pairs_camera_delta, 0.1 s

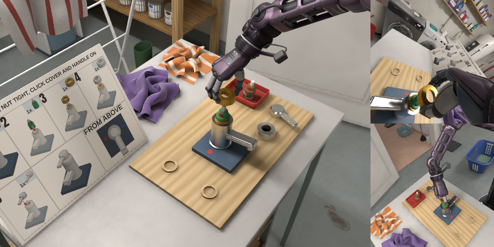R 99 -70 951, -1 71 71, -92 27 -28, 42, tips 13 10 105, 20 65 105, 6 65 106, -8 35 47, -18 35 43. Base. Camera 1683, 1 -71 -71

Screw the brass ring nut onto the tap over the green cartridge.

position x=-1 y=+17 z=+17 rotation rx=+0.2 ry=-1.3 rz=-1.3 grip=-15 thumb thumb_x=+1 thumb_y=+14 thumb_z=-2 index index_x=-1 index_y=-7 index_z=-1 middle middle_x=+0 middle_y=-7 middle_z=-1 ring ring_x=+0 ring_y=+0 ring_z=+0 little little_x=+0 little_y=+0 little_z=+0 | base forward=+0 left=+0 turn_left=+0.0
